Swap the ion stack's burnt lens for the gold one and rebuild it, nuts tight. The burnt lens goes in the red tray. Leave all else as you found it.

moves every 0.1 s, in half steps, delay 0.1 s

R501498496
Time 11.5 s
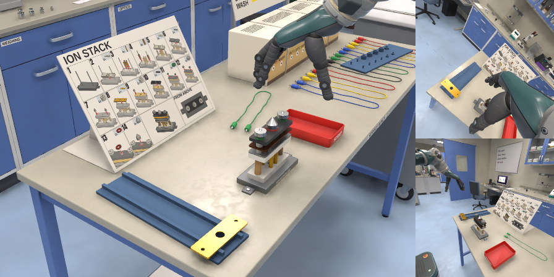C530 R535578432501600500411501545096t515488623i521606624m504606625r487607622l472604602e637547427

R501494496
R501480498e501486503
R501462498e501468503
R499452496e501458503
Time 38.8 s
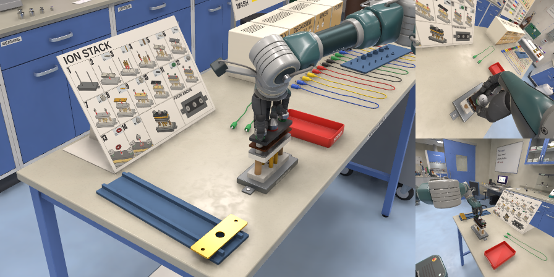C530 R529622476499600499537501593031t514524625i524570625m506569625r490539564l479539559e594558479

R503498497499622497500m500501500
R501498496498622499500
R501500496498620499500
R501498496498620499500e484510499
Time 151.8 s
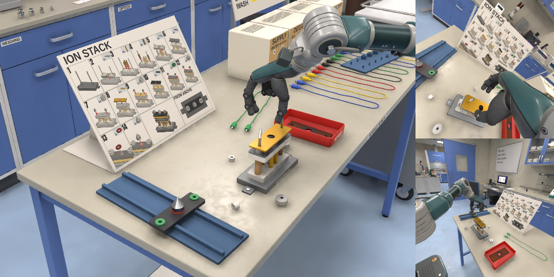C530 R528613472500600500429500571049t515515624i523578626m506579625r490541564l478539557e622574478

R451526409500530500500
R462546432500524500500l500500502
R479574457500518500500l500500501
R489592475500514500500e461502502
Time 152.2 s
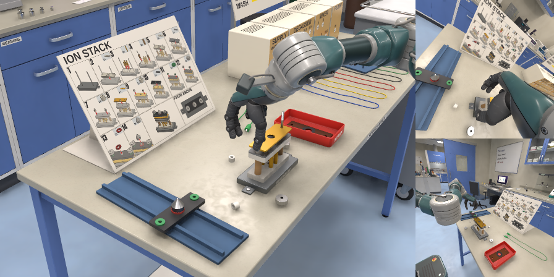C530 R518621455500600500445500584049t515515624i523578626m506579625r490541566l478539559e599578481

R497584490500510500500
R499560496500506500500
R501534496
R501510498
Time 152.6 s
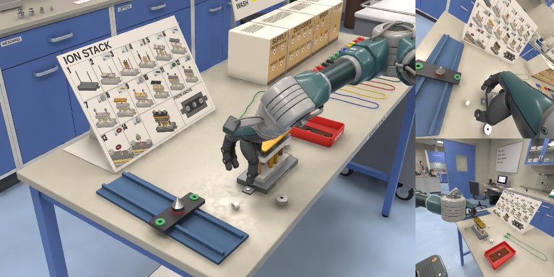C530 R517637453500600500451500587049t515515624i523578626m506579625r490541566l478539559e596579481

hold
hold
Rt500499500i500501500m500499500
Rt500493501i498508501m499490497
Rt500484501i495518501m499472479
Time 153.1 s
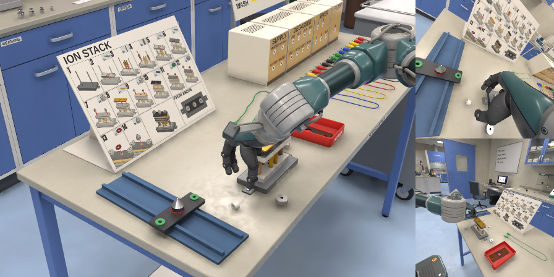C530 R517637454500600500450500587050t515513625i523581626m506576624r490541566l478539559e596579481

Rt500478499i494523498m500468460
Rt501480498i494517497m500481462
Rm501493477
Rm501499489
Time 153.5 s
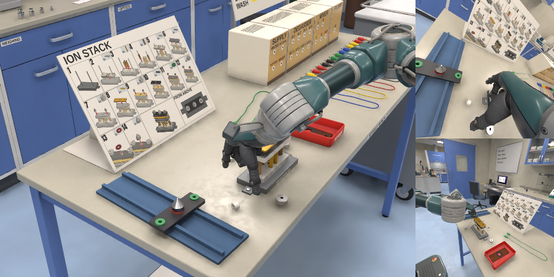C530 R517637454500600500450500587071t515489623i516605624m506544581r490541566l478539559e596579481

Rm501499494
hold
hold
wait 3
R496504494509500486500t500507502i500498501
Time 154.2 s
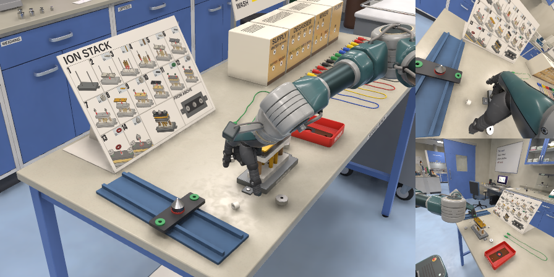C530 R517637454500600500450500587071t516488623i515604624m507543575r490541566l478539559e596579481

R492510493518500472500t500513501i500492501
R486512491520498465500t500515501i500488501
R488514492520498465500t499511500i499488500
R492514491520498465500t499511500i499489500
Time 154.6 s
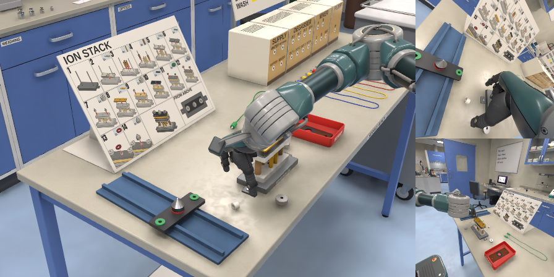C530 R516639453520597511450500586051t516502625i515593626m507543575r490541566l478539559e580579478

R492514491522498465500t500512500i500489500
R492514491522498465500t500512500i500489500
R492514491522498467500t500510500i500489500
R496514494515498475500t500509500i500493500
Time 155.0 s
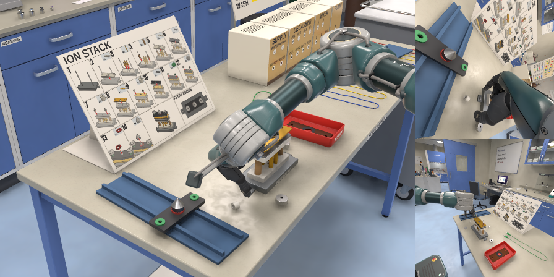C530 R515642452543586526448500586030t515516625i515578626m507543575r490541566l478539559e564580473

R497516497509498486500t500502500i500494500
R501516498507500492500t500503500
R501516498507500492500t500502499i500495499m500500499
R497516495505500491500t500509498i501490498m500500498r500500499l501500499
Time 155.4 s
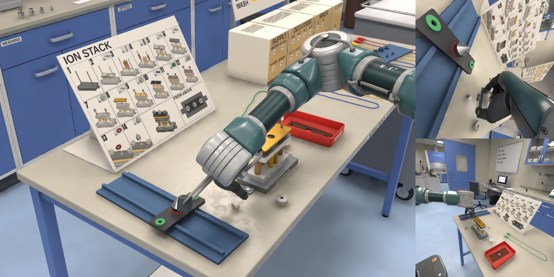C530 R515645452552579532448500585021t515522625i515571626m507543575r490541566l478539559e558580470

R497516495505500491500t500501500i501500500m499500500r500499500l501500500
R499516496505500491500i500503501
R501514498504500493500m500500501r500500501l500500501
R501510498
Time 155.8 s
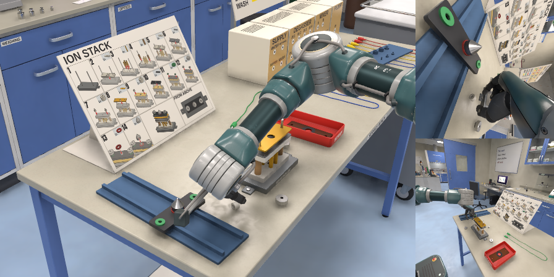C530 R514649452557574535448500585018t515524624i516569626m506543574r490540566l479539559e554580468

Re458410469
Re460408469
hold
R501500496e491482495
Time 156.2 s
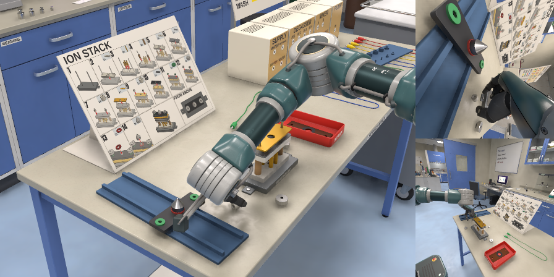C530 R514650452558573535448500585019t515523624i515570626m506543574r490540566l479539560e554581467

R501506498e491484495
R499510497e491488495
R501514498e493494496
R499514497e488492492
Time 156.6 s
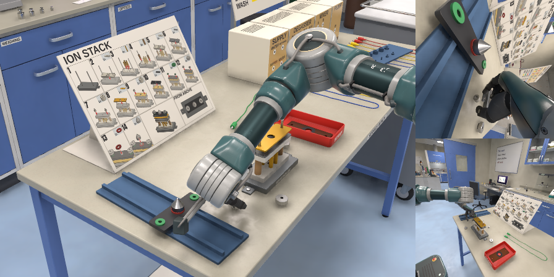C530 R514652452558573535448500585019t515523624i515570626m506543574r490540566l479539560e552577466

R501512496e490496492
R501510496e490496492
R501506498
hold
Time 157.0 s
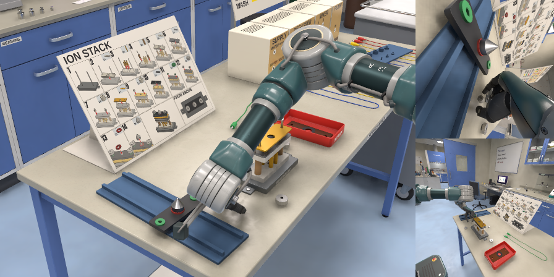C530 R514654452558573535448500585019t515523624i515570626m506543574r490540566l479539560e550576465

hold
hold
Rt500506500i500494500
R501500498e493492496
Rt500506500i500494500e495492496
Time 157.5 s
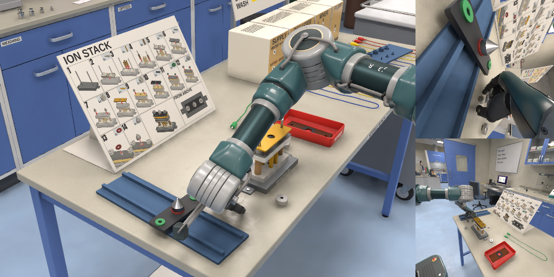C530 R514654452558574535448500585012t515528624i515566626m506543574r490540566l479539560e550576465

Rt500505500i500493500
Rt500504500i500493500
Rt500504500i501493500
Rt500505500i501492499
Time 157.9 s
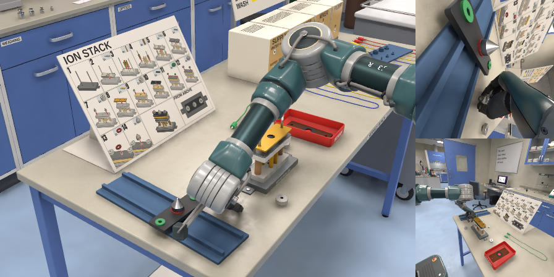C530 R514654452558574535448500585005t515532625i515560627m506543574r490540566l479539560e549575465

Rt500504499i501494498r500500499
R503494497t501509497i502489496m500500497r500500497l500500498
R503486497499502502500t501511496i502489496
R503472499493508515500t501507498i501494498m500500497r500500497l501500497e519468513
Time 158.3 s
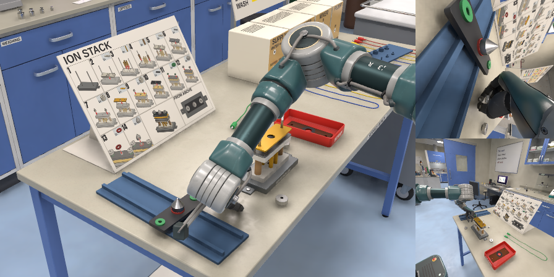C530 R514653452558574535448500585003t515532625i516557626m506543572r490540564l479539558e550574465

R503464503484516528500m500500497r500500497e543464527
R504470508480522540500t501508498i501493498m500500497r500500497l501501498e565480539
R505482510478526545500t501507498m500500497r500500497l500500498
R503486510479526550500m500500497l500500498
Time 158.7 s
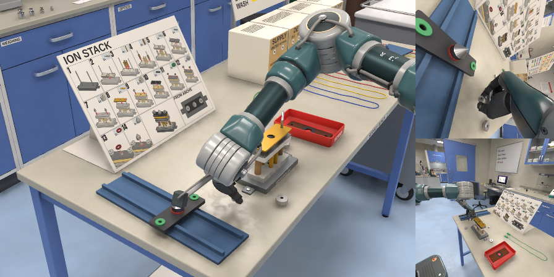C530 R514648453540590517461500592003t515533624i516558626m507544568r490540561l479540555e562570472

R503488510481526550500m500500497r500501498l500500498
R504490508485528552500m500501498
R506494508486528552500
R504500508489532557500
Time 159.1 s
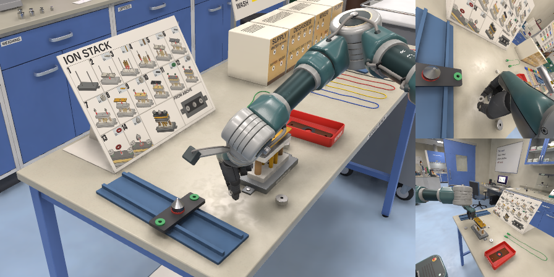C530 R513647455504600501481500598004t515533624i516558626m507544566r490541559l479540553e578572478

R506508508491538563500
R504510506497540564500
R503514503502540562500
R504522499505532554500
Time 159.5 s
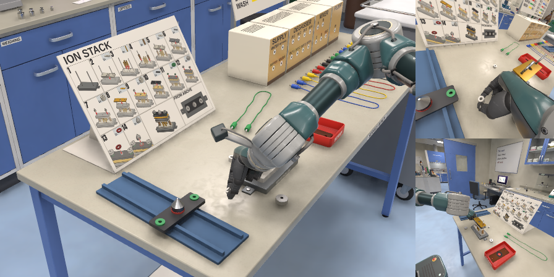C530 R513649457460592504509500600004t515533624i516558626m507545566r490541559l479540553e588579480

R505530497504524546500
R505520497504512527500
R501508496501504509500
hold
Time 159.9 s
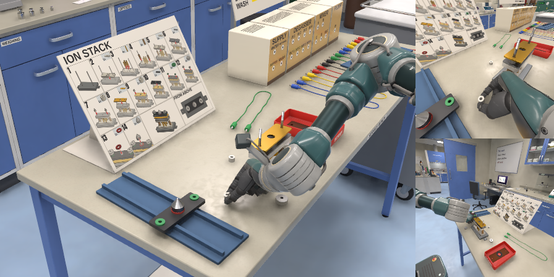C530 R513653457442581511520500598004t515533624i516558626m507545566r490541559l479540553e588585480

R501498496500500500500
hold
R501500498
R501506498501500504500
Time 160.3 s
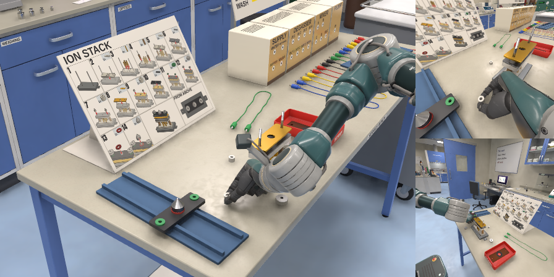C530 R513653457442581511520500598004t515533624i516558626m507545566r490541559l479540553e588585480

R501512498502500507500
R503512499
R501508498
hold
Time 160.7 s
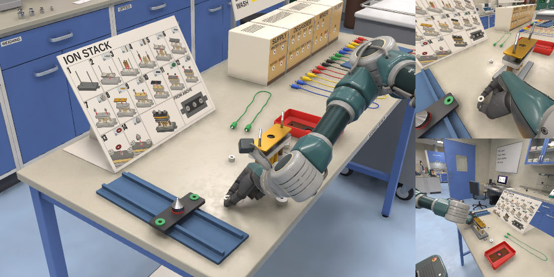C530 R513654457440579512520500598004t516533624i516558626m507545566r490541559l479540553e589586479

Rt500508498i501492497m500500499r500501499l500501499
R501504498t501509497i502490496m500500498r500501498
Rt501511497i502489496l500501499
Rt500509497i501491497
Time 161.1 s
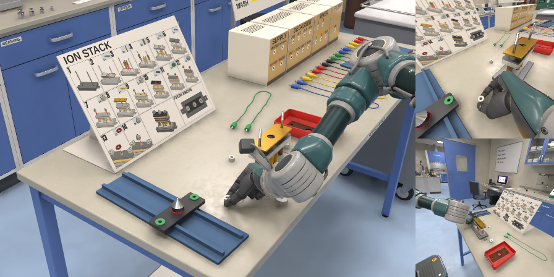C530 R513655457440579512520500598004t516533624i516558626m507545564r490542557l478541552e589587479

R501502498t500503499i500497499m500500501r500500501
R501500498t500499500i500501500l500499501
Rt500499500i500502500
R501498498t499498500i499503500
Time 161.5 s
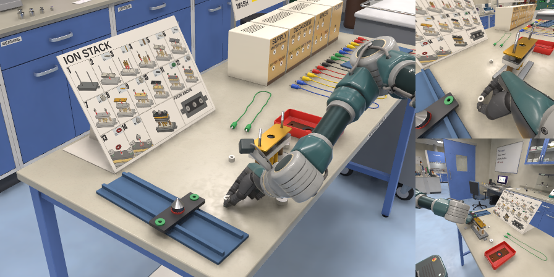C530 R513655457440579512520500598006t516531624i516559626m507545565r490542558l478540553e589586479

Rt499498500i499503500
R501494498t499494500i499508500m500500502r500499501l501500501
R499478497499500489500t499489500i499513500r500499504l501499502e495476503
R497460497496500475500t499493500i499510500m500498504r500499504l501498503e490462503
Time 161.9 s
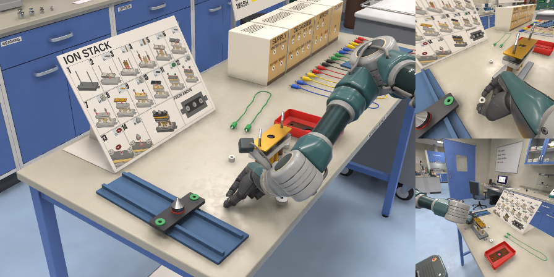C530 R513653458442581512520500598016t515525624i515567625m507545566r490541560l479540554e588585480

R497448497493500453500t500498500i500504500m500498504r500499504
R498444499488500435500i500499500m500500506r500500504l500500502
R496442499485500425500r500500502l500500502
R497448497486500430500t500501500m500500502r500500502e436446483
